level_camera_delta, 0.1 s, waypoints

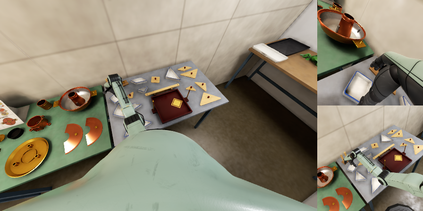R -399 735 591, 1 100 0, -75 1 67, 115, tips 19 -13 148, 27 125 149, 5 126 150, -16 126 145. Base. Camera 1646, 0 84 53, 100 0 0

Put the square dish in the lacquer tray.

R500501501500500501500t500500500i500500500m500500500r500500500
